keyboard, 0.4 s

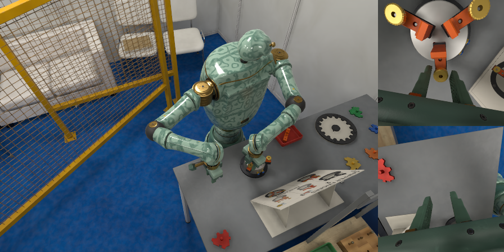R 50 1040 518, 1 100 0, -46 0 89, 35. L 260 1141 629, -1 100 1, 58 1 -81, 35. Base. Camera 2093, -4 79 62, 100 5 0

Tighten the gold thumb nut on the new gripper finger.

L> s1 e2 x14
